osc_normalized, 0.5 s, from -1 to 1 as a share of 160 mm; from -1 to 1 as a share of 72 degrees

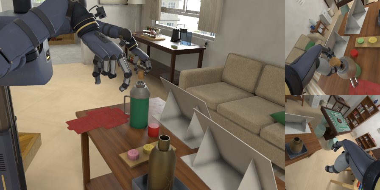R 351 -483 521, -1 0 -100, 79 -61 0, 65, tips 15 7 124, 24 86 126, 6 86 126, -10 40 66, -22 39 60. L 581 200 332, 0 0 -100, -90 44 0, 30, tips 15 -23 124, 24 -69 125, 6 -68 125, -10 -42 56, -22 -42 51. Camera 297 -1121 749, 20 90 -38, 98 -20 5

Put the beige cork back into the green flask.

[0.000, 0.000, 0.000, 0.000, 0.000, 0.000, -0.34, 0.000, 0.000, 0.000, 0.000, 0.000, 0.000, 0.000, 0.000, 0.000, 0.000, 0.000, 0.000, 0.000, 0.000, 0.000, 0.001, -0.014, -0.029, 0.000, 0.000, 0.004, 0.67, 0.000, 0.000, 0.000, 0.000, 0.000, 0.000, 0.000, 0.000, 0.000, 0.000, 0.000, 0.000, 0.000, 0.000, 0.000]
